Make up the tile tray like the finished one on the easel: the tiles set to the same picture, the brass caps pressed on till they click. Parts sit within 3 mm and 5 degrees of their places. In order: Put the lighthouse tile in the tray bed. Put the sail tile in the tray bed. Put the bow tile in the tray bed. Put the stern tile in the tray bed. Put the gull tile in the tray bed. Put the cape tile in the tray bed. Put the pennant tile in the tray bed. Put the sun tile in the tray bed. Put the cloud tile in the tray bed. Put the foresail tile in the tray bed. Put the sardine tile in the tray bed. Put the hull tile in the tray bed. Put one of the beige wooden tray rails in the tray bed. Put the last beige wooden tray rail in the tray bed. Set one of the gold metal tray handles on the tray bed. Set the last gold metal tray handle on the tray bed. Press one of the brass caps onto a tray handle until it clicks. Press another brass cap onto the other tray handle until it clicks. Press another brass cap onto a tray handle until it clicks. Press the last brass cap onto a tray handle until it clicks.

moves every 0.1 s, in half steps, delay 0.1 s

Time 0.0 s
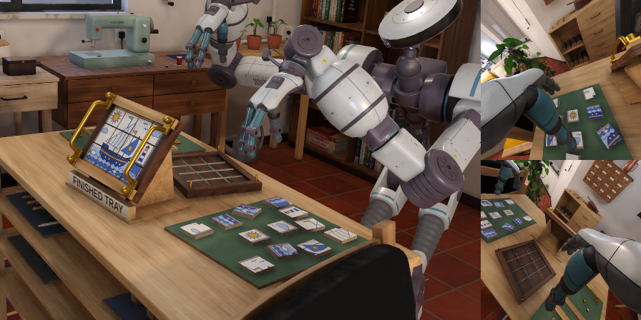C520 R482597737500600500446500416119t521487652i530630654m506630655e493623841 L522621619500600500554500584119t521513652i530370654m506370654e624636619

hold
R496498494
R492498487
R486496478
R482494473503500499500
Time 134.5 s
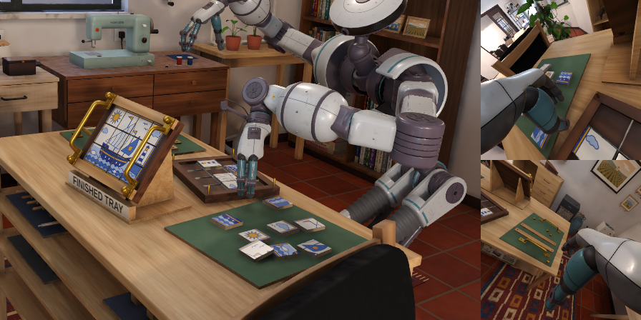C520 R471605846500600501417500444119t521486652i530630654m506630655e545605946 L513664657499600500500500600044t521474653i530410655m506410654e611613624

L460502569501478499500e407440535
L454496566501478499500e407444540
L452498562501478499500e410454546
L449498559501480499500e412460550
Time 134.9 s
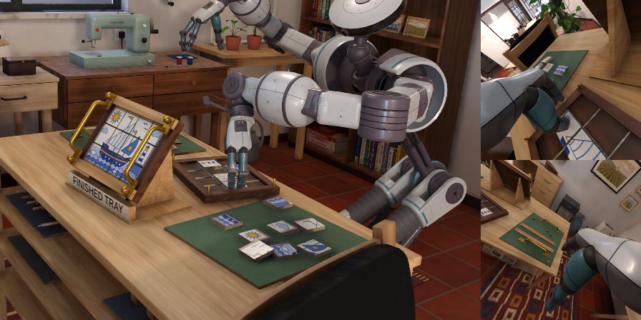C520 R471605846500600501417500444119t521486652i530630654m506630655e545605946 L504664673500600500481500598044t521474653i530410655m506409654e586599633

L448498558500480500500e418456552
Re501504501 L452504553501480499500e424454555
Re503498500 L450496549500482500500e432442557
L458502543500482500500e439454556
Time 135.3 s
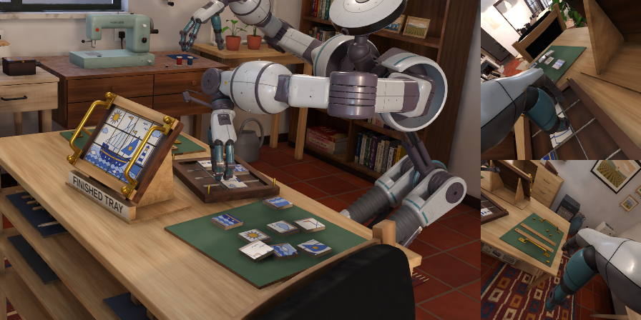C520 R471605846500600501417500444119t521486652i530630654m506630655e545604946 L493664685501600500466500594044t521474653i530410655m506409654e569589645

L461498540500484500500e449454554
L465498536501490501500e457456550
L471500533500494500500e465464544
L476496527500494500500e472470537
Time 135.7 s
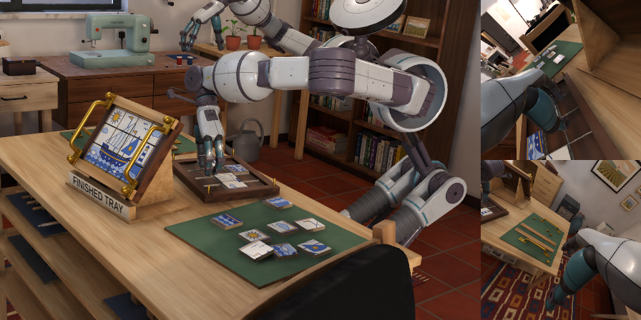C520 R471605846500600501417500444119t521486652i530630654m506630655e545605946 L485664694501600500457500590044t521474653i530410655m506409654e559580656

L484502521e479478529
L488502513e487480521
L493506507e492486515
L494506503e496492507
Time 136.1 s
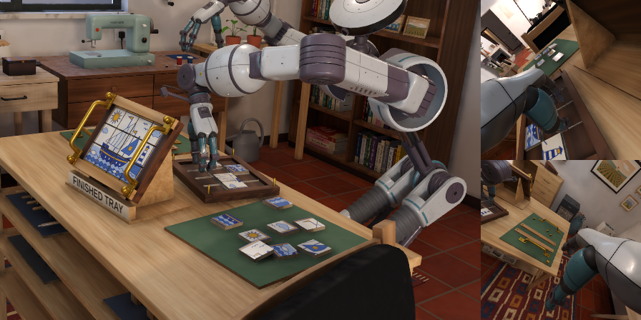C520 R471605846500600500417500444119t521486652i530630654m506630655e545604946 L481664698501600500455500589044t521474653i530410655m506409654e556576661

L499510499e499500501
L499502499
hold
hold
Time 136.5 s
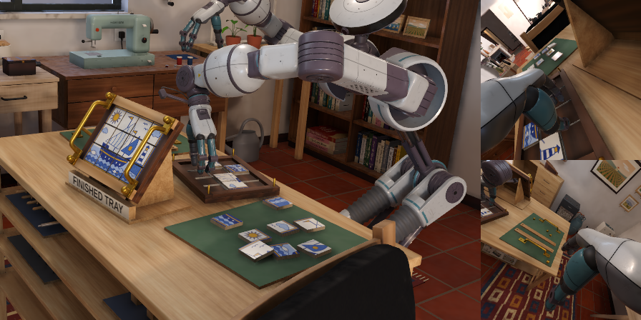C520 R471605846500600500417500444119t521486652i530630654m506630655e545604946 L481666698501600500455500589044t521474653i530410655m506409654e555576662

hold
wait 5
L500496500t500502500i500499500m500499501
L500492500t500505500i500495500m500495501
L500486500t500508500i500492500m500492500
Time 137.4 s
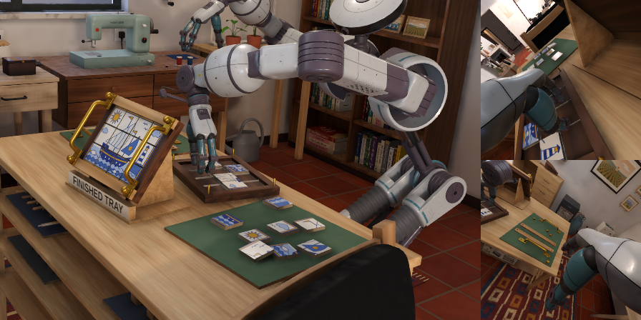C520 R471605846500600500417500444119t521486652i530630654m506630655e545604946 L481665698501600500455500589046t521475653i530409655m506409655e555575662

L500482500t500510500i500490500m500490500
L503476497
L504474493500502500500
L509480484501508501500
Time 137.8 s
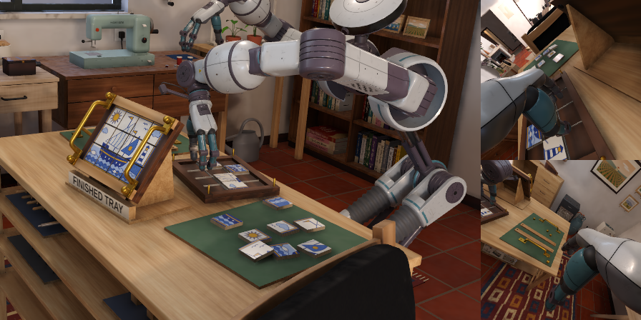C520 R471605846500600500417500444119t521486652i530630654m506630655e545604946 L481662698501600500455500589065t521485653i530399655m506399655e556574661

L516490474501512501500
L521494465499520501500
L523498459499526501500e548486465
L526500456499532501500
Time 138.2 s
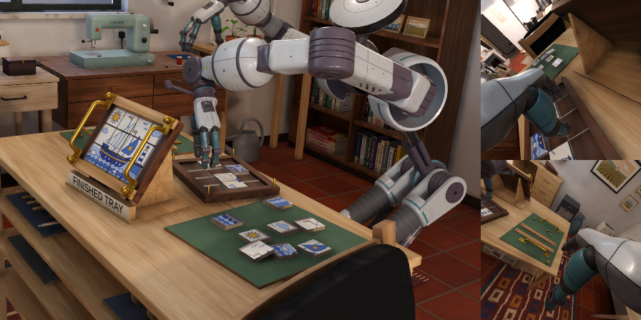C520 R471605846500600500417500444119t521486652i530630654m506630655e545605946 L484659691500600500466500594067t521486653i530398655m506398655e565571655

L526502456500536503500
L526500453500538503500
L527502452500538503500e573498452
L527500452499538504500e577508451
